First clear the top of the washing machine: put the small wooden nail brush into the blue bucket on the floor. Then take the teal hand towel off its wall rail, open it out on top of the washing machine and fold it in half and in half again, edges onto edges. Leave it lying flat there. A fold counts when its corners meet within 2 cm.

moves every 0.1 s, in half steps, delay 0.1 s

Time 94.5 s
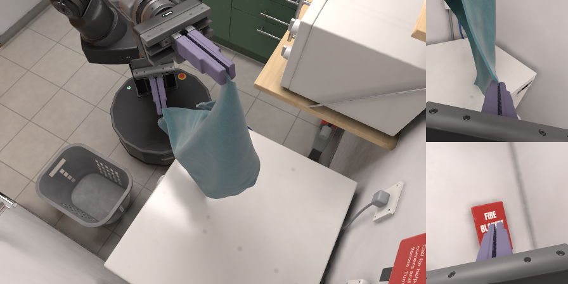C564 R502588315558480421420500440003e420622440 L468693367521548415403503478003e488608482

R447500475502508500500 L595502534509470507500
R447500475502508500500 L596496516505474503500
R447498477502506502500 L597490500502478502500
R444500479502506502500 L595482486500480500500
R444498481502506502500 L591480476498484498500
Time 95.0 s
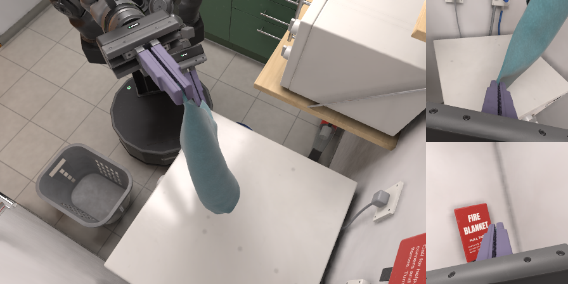C564 R488588308553482417416500446003e414620437 L495693373538555426411500454003e497609488

R450496482502506502500 L583482476497486496500
R457498485 L572484480498488498500
R468498491500504500500 L551486487498492498500
R481496497 L531490493498494498500
R490496502500502500500 L516494497
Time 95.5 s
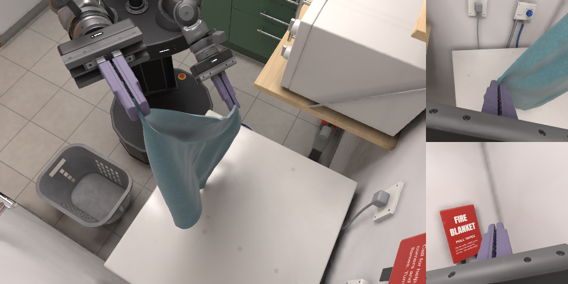C564 R476589302549484415413500450003e407618436 L516689367548554431417500444003e499609486

hold
hold
hold
hold
hold
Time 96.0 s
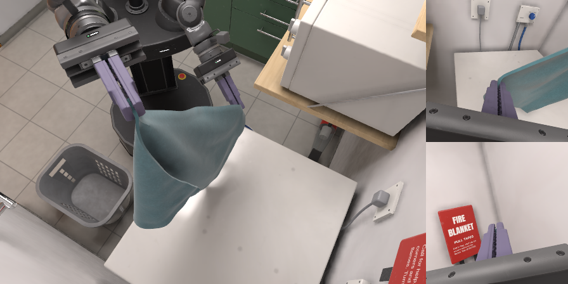C564 R475588302549484414413500451003e406618436 L518689366549553431418500442003e499609485

R496502499500502502500 L505492495498500498500
R491504493502502502500 L515482483496498499500
R482508487504502501500e461506472 L531472468495498497500
R475512484507502503500e449508464 L541462456493498493500
R468514481507504503500e449512462 L551450445488498492500e485502470
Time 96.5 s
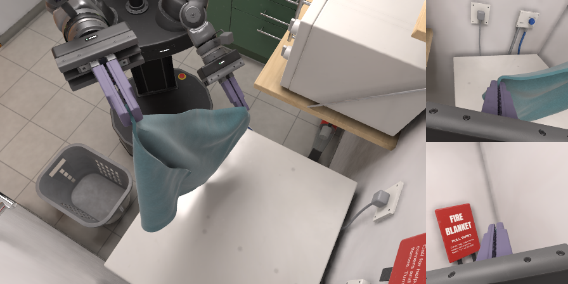C564 R473590300548487413412500452003e402619432 L522685362550551430419500442003e498610483

R466514479507506503500 L560444437488496492500
R466518477507506505500 L564442434488498492500
R468530477509504505500 L564444434486498492500
R467544475511504504500 L563450432486498492500
R467560473511504506500 L563456430486500490500
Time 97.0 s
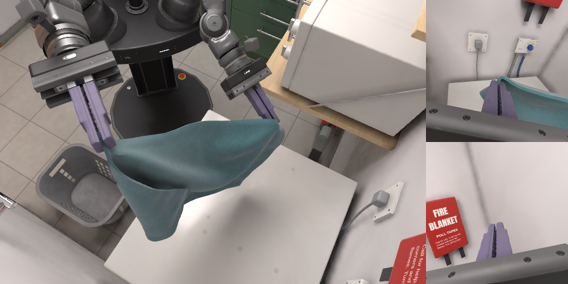C564 R464596293544495410410500456003e392622424 L539671344555540427420500440003e495612472

R469578473511504506500 L563464430486502490500
R471592474513504506500 L561470429486504490500
R471598474515504506500 L559474429486504490500
R471602474513504506500 L557478431486504490500
R476602478511504506500 L550484435488504492500
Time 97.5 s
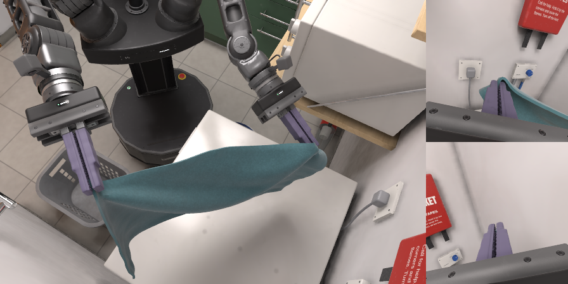C564 R456619285541508409409500459003e388624421 L557663324557527422419500441003e495620455

R481602481513504506500 L544490440489504494500e512556439
R487606484511504504500 L535496445491504495500
R489608486511506504500 L530500448493504495500
R494590489509506505500 L527502455493504495500
R492576489507506503500 L520502464493504497500
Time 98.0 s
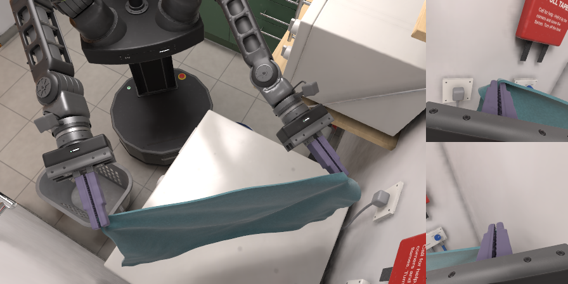C564 R451649279537520409407500462003e394627419 L568661306555517418417500444003e498635440

R491552493 L514502477
R491532497502504502500e519512495 L510500488498502498500
R492516501 L505498495
hold
L503500508498498500500
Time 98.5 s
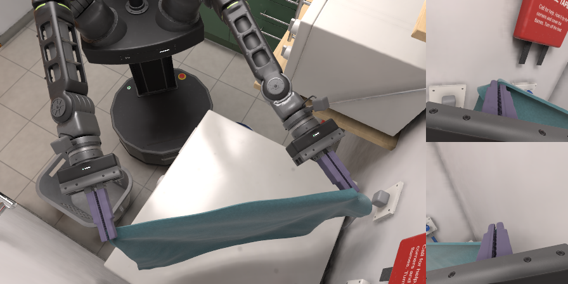C564 R451662277534524409406500465003e404629419 L571662299553514416415500447003e501645434

hold
L503498508
hold
hold
hold
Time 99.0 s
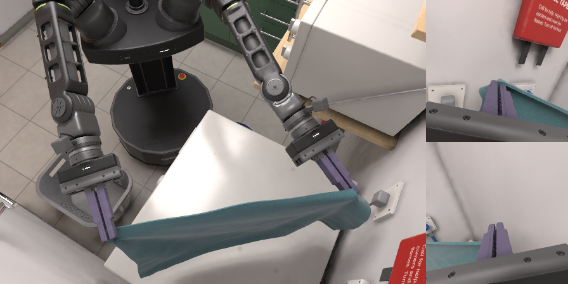C564 R451662277534525409406500465003e404629419 L571662299553514416415500447003e501645434

hold
hold
hold
hold
hold
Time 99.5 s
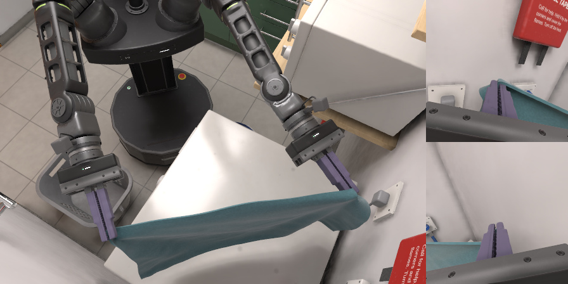C564 R451662277534525409406500465003e404629419 L571662299553514416415500447003e501645434

hold
hold
hold
hold
hold
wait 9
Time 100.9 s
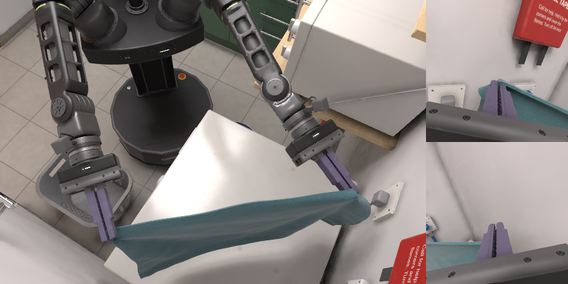C564 R451662277534525409406500465003e404629419 L571662299553514416415500447003e501645434

hold
hold
hold
hold
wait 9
R492506501 L501506508500498500500
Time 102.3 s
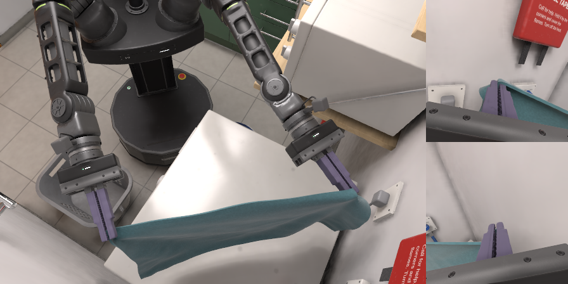C564 R451662277534525409406500465003e404629419 L571662299553514416415500447003e501645434

R490518504500500502500 L498518511502496500500
R491532510503500504500 L494532515502494502500
R490542514505502503500 L491544520505492503500
R487552520507502503500 L491552528507490505500
R487558529507500503500 L490560534507488507500
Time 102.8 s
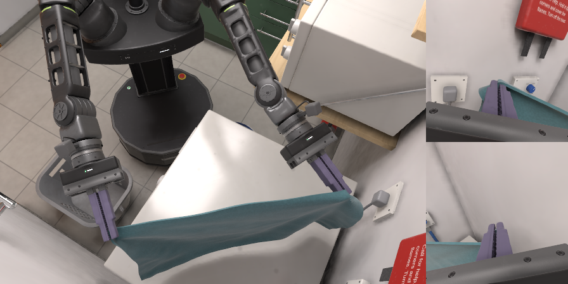C564 R449669278534527410406500465003e408630420 L570669301555516418417500444003e500644434

R488560537509500505500 L491560542510488509500e480488503
R489562542511500504500 L494560548510488509500
R490564546511500504500 L492564550512486510500
R490566546513500506500 L493568552512484510500
R488568549513502506500 L493568556514482512500
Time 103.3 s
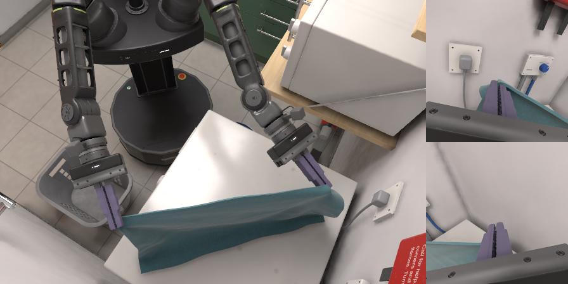C564 R447686288533535413407500464003e413628425 L567686310561528426423500437003e496639436

R489568553515500506500 L491568556514482512500
R487568555515500507500 L490568561515482514500
R487566557515500507500 L490566563513482514500
R486564561515500506500 L491564564513482514500
R487562563515500506500 L489562567513482514500
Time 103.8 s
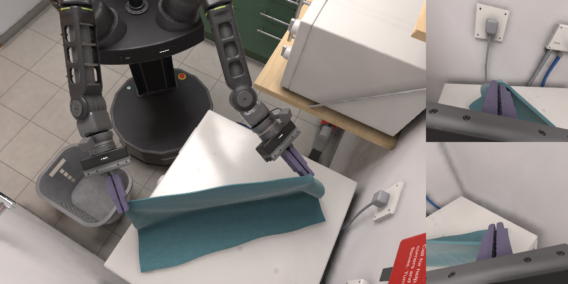C564 R444705302531548418407500465003e415626429 L564704325567543439433500426003e494636438

R487558563513500506500 L487558567510482512500
R486554561513500506500 L489554565510484510500
R488552559513498506500 L491550564507484507500e490496500
R488548559513498506500 L490546563505484505500e484496499
R487546557511500506500 L490542561503486504500
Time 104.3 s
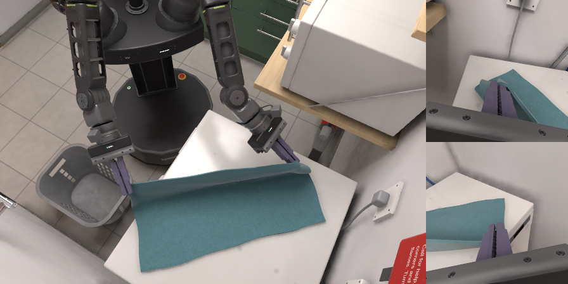C564 R441720318529559425407500464003e417624434 L560720341569555453444500417003e493634440

R489542555511500506500 L492540560502486502500
R490536548511500504500 L493534554500488500500
R491530542509500503500 L494530546500490500500
R493522532505500503500 L496520535502492500500
R496514521505500503500 L498512525502494500500
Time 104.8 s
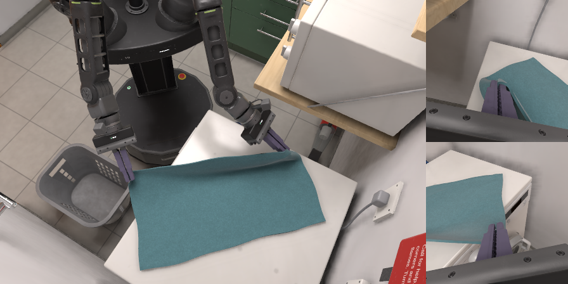C564 R439731332527567431407500464003e419623437 L557731355572557460452500412003e489633440

R496508511 L500506514
R497502505
hold
hold
R501492496 L506490499498500500500
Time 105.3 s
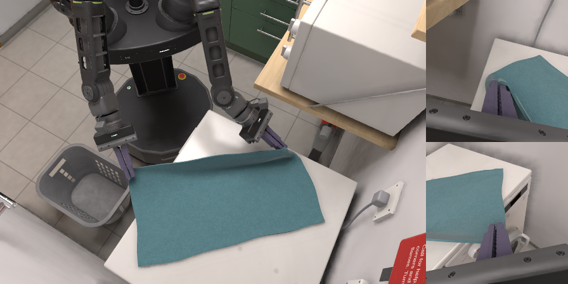C564 R438733334526568432407500464003e419623437 L557733357573557462453501412003e489633440

R504482485498500500500 L509480490498502500500
R505470473496500499500 L510468478500508500500
R509460458496502499500 L514458465500514498500
R515454443494504499500 L520454450498518498500
R518454430491504497500 L522454437498522498500
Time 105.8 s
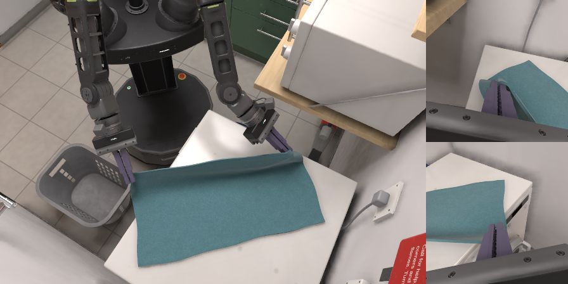C564 R441725326526566430406500465003e416622436 L559725350569557455446500416003e491631441

R523464421491504497500 L524464429498526498500
R522476417491504497500 L524476425498528498500
R520494417489504498500 L522496425498530498500
R519510420489504498500 L520510428496528499500e521548468
R516526426491504497500 L517526432496526499500
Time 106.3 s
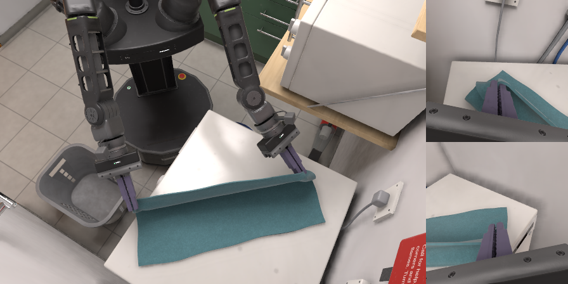C564 R447720304525560424405499469003e415629425 L565720329556555439427500432003e498636439

R511536433491504497500 L514536439498524498500
R509540444491504497500 L512538449498520498500
R509538456493504497500 L509536460498516498500
R506534466 L507534468498512498500
R504532475496502499500 L504532475498510500500
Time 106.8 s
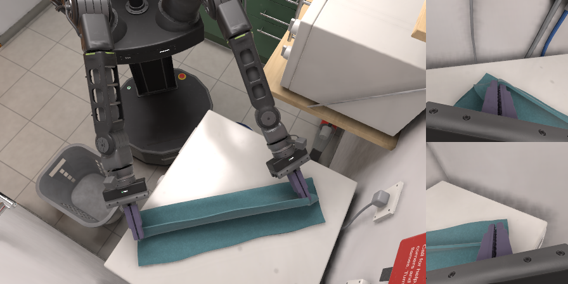C564 R450731288523555420404500472003e422647414 L568731315545554428415500447003e505652431

R501530482 L501526482498508500500
R502522486 L502522487498506500500
R500516490 L501516494498504500500
R499510494498502500500 L499508496
L500502500500502500500
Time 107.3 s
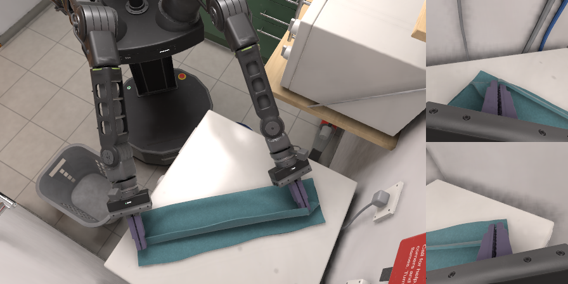C564 R451738283523554419404500473003e424656410 L569737310540553425412499452003e510661430

hold
hold
R498500502
hold
R498498500
R500498498
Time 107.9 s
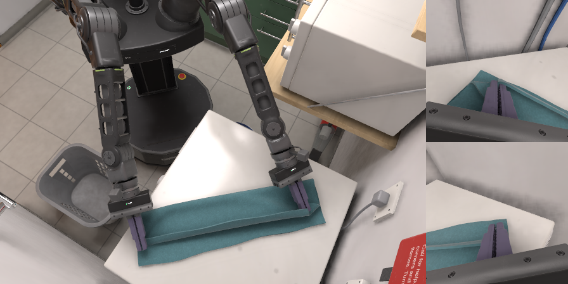C564 R451738283522553418404499473003e425658411 L569738309540553425412499453003e510663429

R499498494
R500498490
R500498488
R500498490
R499498494500498500521 L499498504500500498521
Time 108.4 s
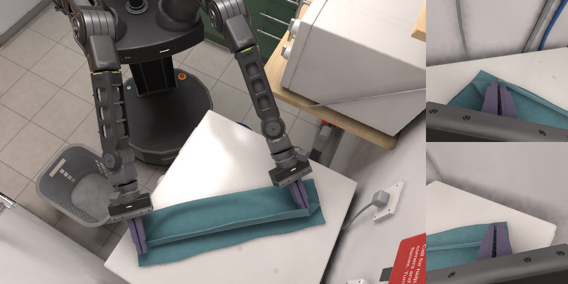C564 R452738280522553418404499473003e423659408 L569738309540553425412499453003e510663429

hold
L499498504
R498498502
hold
hold
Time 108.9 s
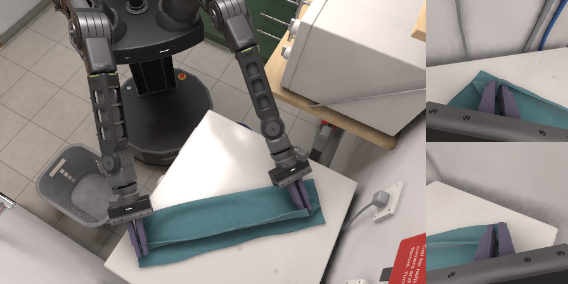C564 R452738279523553418404499472012e421660407 L569737309540553425412500453014e510663429

hold
hold
R499496504 L497496505
R497488509 L495488509
R494476515 L491474516500500500510
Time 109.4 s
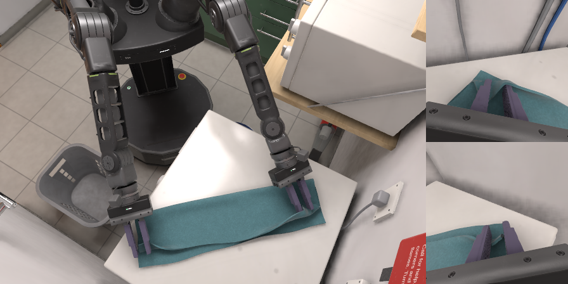C564 R452737279523553419404499472024e421659407 L569737310540553425412500453024e510662429

R492458524 L482460523500502502500
R488446535502498500500 L469448530500506502521
R481440544506498501500 L453442536502508502500
R476440551509496503500 L440440539504512501528
R471444556509494503500 L425444537506516501500
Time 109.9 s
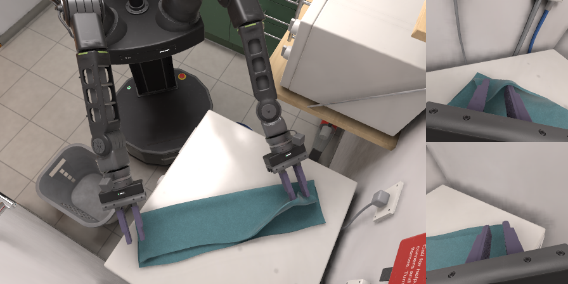C564 R448724288524555420404500471024e418645413 L561724316536554424410500457035e513648437

R467448556509496503500 L421450538507516503515
R461454555509496503500 L417458535507514503500
R450460553509494503500 L414464533507514503500
R440464551506494501500 L408472532507514503500
R431468548504496501500 L406478530506512501505
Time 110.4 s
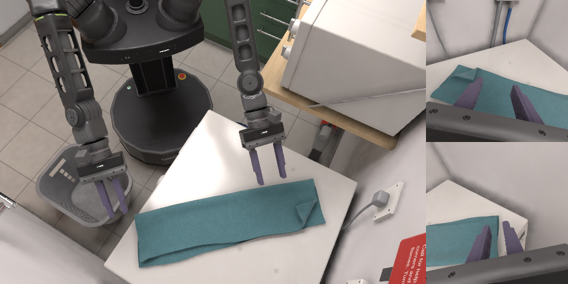C564 R437711302526561425406500467024e399626421 L539711325524559423404500471054e505629448

R429474549504496501500 L405480528506510501500
R429476547504494501500 L407482526507510503500
R432478542 L417482524504508501500
R443480534 L432486520504506501500e444486514
R464486526502498500500 L456492516504506501500e457492507
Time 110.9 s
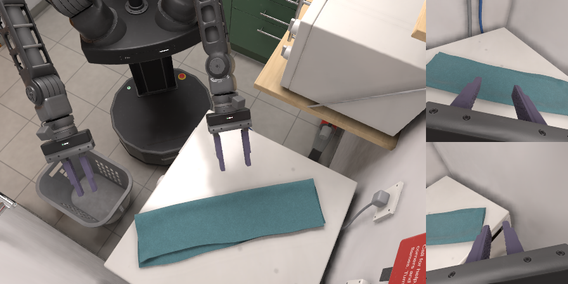C564 R418704314528563428407500464024e374619430 L514706332516563424402500480059e486620454

R478492516502498502500 L471496511e468496503
R489496508 L487498504
hold
L500498502
hold
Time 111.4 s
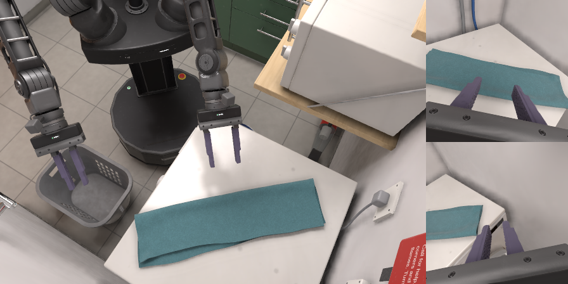C564 R414703316529564429407500463024e366618434 L509705333514564424402500482059e480618455

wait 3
R502498502
hold
hold
L500500502
L501506496
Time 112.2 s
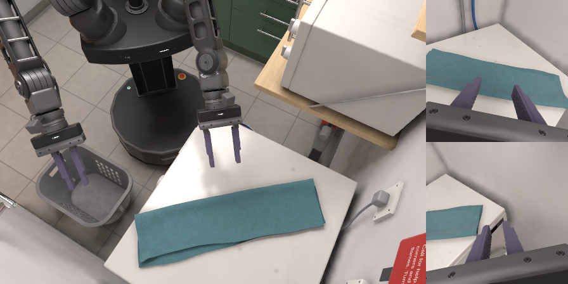C564 R414703316528564429407500463024e366618434 L509705333514564424402500482059e480618456

L503516483498500498500
L505532469496500499500
L509544456492498499500
L511554445490498500500
L513556435490498500500
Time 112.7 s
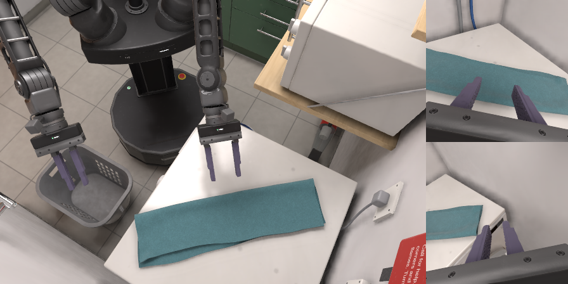C564 R414703316528564429407500463024e366618434 L510715325516561422402501481059e492624449

L509560434489498498500e536578439
L507562436489498498500e527582445
L507560444490498500500e522582452
L507556456492498499500e516574461
L505546469e509560470
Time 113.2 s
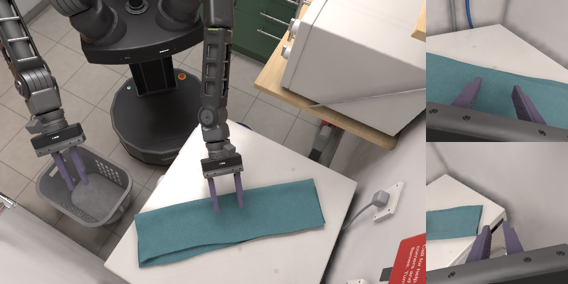C564 R414703316528564429407500463024e366618434 L512732308518555418402500478059e502645434

R501498504 L504534479e504546479
L502522489e504532487
L499514496e503520493
L500506500498500500500e501510496
Le500504498
